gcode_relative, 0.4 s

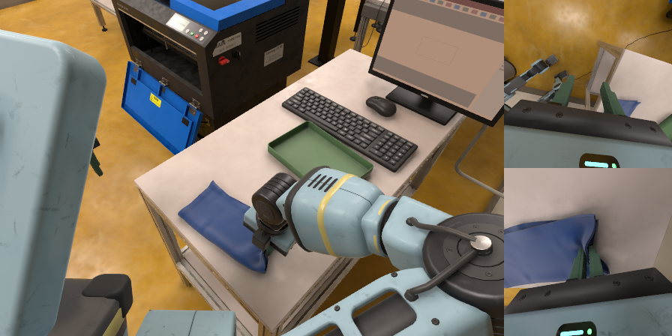R 412 -345 19, 5 6 -100, -61 -79 -8, 7. L 499 51 162, 0 1 -100, 74 -67 0, 49. Camera 90 -320 663, 66 1 -75, 1 -100 -1

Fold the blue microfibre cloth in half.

T1 G91 G1 X19.4 Y24.0 Z46.8 A-0.6 B0.5 C-1.4 S4.8
